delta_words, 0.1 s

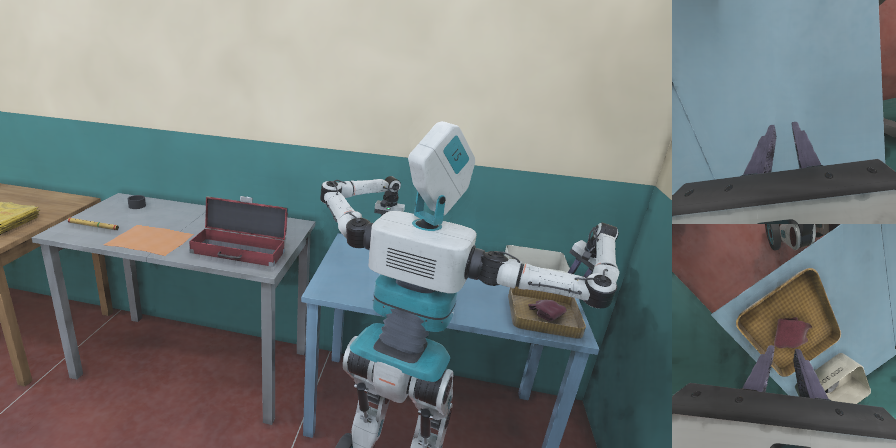R 949 906 1591, -7 96 28, -56 -27 78, 36. L 284 953 2029, 0 100 0, -95 0 31, 30. Base. Camera 1895, 2 40 91, 100 -5 0

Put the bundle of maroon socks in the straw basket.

done
